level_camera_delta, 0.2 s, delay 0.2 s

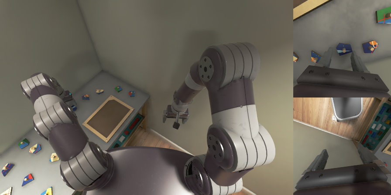R 148 674 306, 0 100 0, -100 0 6, 94. L -511 782 460, 1 100 0, -91 1 -41, 58. Base. Camera 1596, 0 83 56, 100 0 0

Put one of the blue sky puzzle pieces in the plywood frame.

R500500500 L494507502501499501500 B500500500
